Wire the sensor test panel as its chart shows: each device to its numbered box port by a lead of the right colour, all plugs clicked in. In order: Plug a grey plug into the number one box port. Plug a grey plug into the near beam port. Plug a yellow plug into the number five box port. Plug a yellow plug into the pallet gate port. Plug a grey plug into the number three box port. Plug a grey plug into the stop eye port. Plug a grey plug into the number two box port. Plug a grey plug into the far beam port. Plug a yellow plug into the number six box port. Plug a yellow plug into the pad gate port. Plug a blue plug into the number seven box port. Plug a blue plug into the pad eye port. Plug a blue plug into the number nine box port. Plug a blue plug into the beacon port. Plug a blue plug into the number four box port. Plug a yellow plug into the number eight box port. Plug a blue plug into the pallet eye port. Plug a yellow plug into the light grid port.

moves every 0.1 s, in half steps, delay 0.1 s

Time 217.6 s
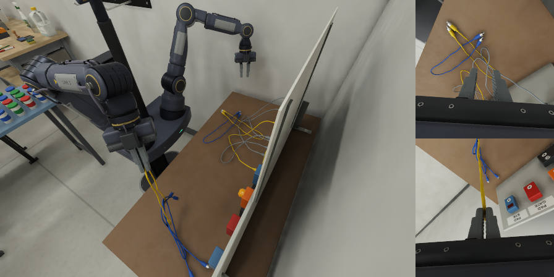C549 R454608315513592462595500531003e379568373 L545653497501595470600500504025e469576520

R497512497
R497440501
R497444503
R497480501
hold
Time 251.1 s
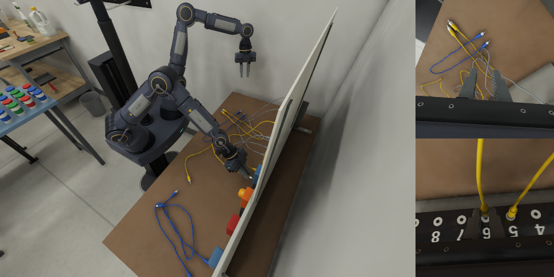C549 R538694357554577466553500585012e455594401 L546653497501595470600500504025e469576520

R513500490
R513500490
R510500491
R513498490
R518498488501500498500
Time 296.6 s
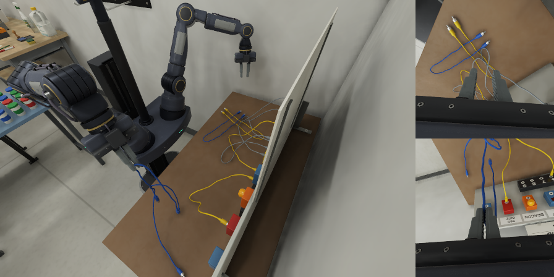C549 R449604316531591473566500575003e367571373 L545653497501595470600500504025e469577520

hold
hold
hold
hold
hold
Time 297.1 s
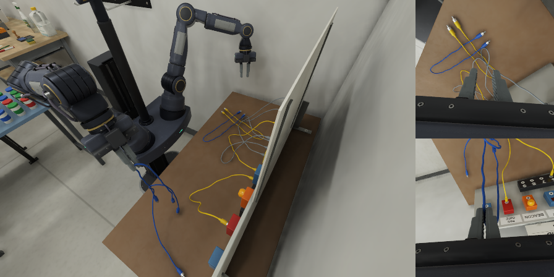C549 R449604316531591473566500575003e367571373 L545653497501595470600500504025e469577520

hold
hold
hold
hold
hold
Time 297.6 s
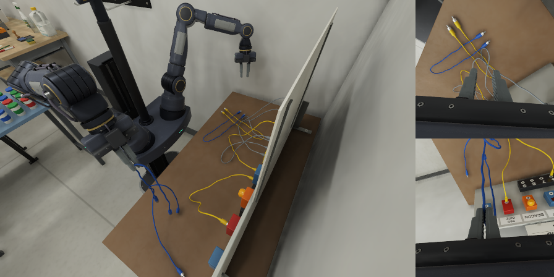C549 R449604316531591473566500575003e367571373 L545653497501595470600500504025e469577520

hold
hold
hold
hold
hold
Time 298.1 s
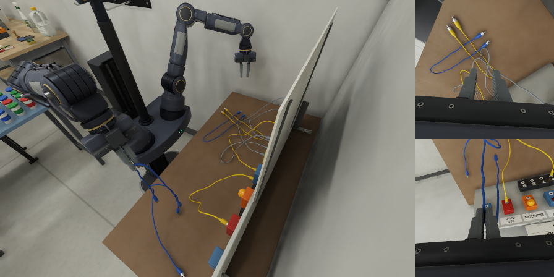C549 R449604316531591473566500575003e367571373 L545653497501595470600500504025e469577520

hold
hold
hold
hold
hold
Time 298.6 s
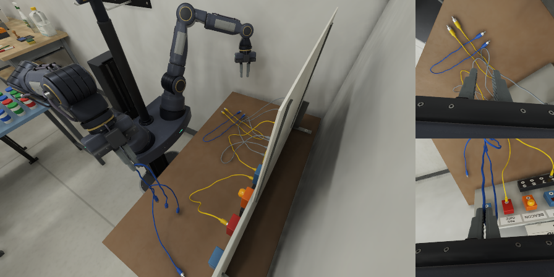C549 R449604316531591473566500575003e367571373 L545653497501595470600500504025e469577520

hold
hold
hold
hold
hold
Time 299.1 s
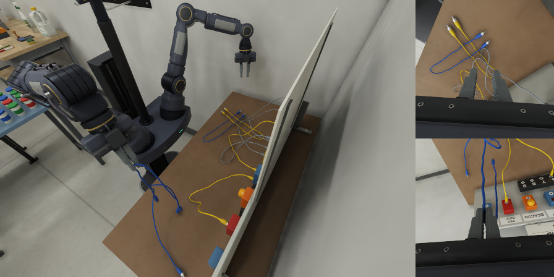C549 R449604316531591473566500575003e367571373 L545653497501595470600500504025e469577520

hold
hold
hold
hold
hold
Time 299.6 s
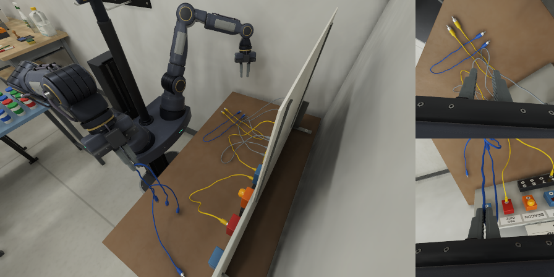C549 R449604316531591473566500575003e367571373 L545653497501595470600500504025e469577520

hold
hold
hold
hold
hold
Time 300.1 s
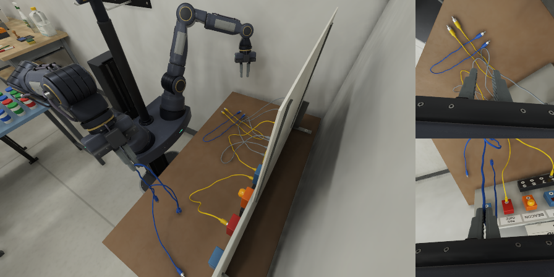C549 R449604316531591473566500575003e367571373 L545653497501595470600500504025e469577520

hold
hold
hold
hold
hold
